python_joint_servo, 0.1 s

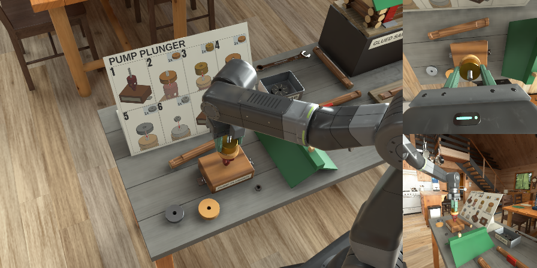R joints -23 19 87 0 75 33, 478 108 149, 0 0 -100, -16 -99 0, 47. Torso joints 355. Base. Camera 42 487 952, 50 -33 -80, -55 -83 1
arm.servo_j([-0.406, 0.333, 1.510, -0.002, 1.301, 0.570])
arm.gripper.move(0.047)
torso.move(0.355)
base.move(0.000, 0.000, 0.000)

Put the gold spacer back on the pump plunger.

arm.servo_j([-0.406, 0.334, 1.511, -0.002, 1.299, 0.570])
arm.gripper.move(0.064)
